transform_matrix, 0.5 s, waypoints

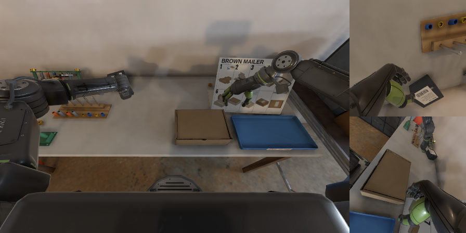R 464 -285 873, -4 -13 -99, 26 96 -14, 60, tips 15 10 125, 22 84 125, 4 85 125, -13 84 121, -27 87 109. L 654 330 799, 85 47 -24, 21 11 97, 33, tips 15 -23 124, 21 -71 125, 4 -71 125, -12 -72 121, -27 -74 109. Base. Head 0 55. Camera 95 -1 1298, 57 0 -82, 0 -100 0
right matrix: -0.965 0.258 -0.039 0.464 0.261 0.957 -0.129 -0.285 0.004 -0.135 -0.991 0.873; gripper: 0.060; thumb: 0.015 0.010 0.125; index: 0.022 0.084 0.125; middle: 0.004 0.085 0.125; ring: -0.013 0.084 0.121; little: -0.027 0.087 0.109
left matrix: -0.479 0.211 0.852 0.654 0.878 0.113 0.466 0.330 0.002 0.971 -0.240 0.799; gripper: 0.033; thumb: 0.015 -0.023 0.124; index: 0.021 -0.071 0.125; middle: 0.004 -0.071 0.125; ring: -0.012 -0.072 0.121; little: -0.027 -0.074 0.109
base: 0.000 0.000 0.000
head: 0.001 0.960

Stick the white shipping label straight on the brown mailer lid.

right matrix: -0.965 0.258 -0.039 0.465 0.261 0.957 -0.130 -0.285 0.004 -0.135 -0.991 0.873; ring: -0.013 0.085 0.121
left matrix: -0.469 0.114 0.876 0.715 0.883 0.057 0.465 0.363 0.003 0.992 -0.128 0.781; gripper: 0.034; index: 0.021 -0.072 0.125; middle: 0.004 -0.072 0.126
head: 0.000 0.959
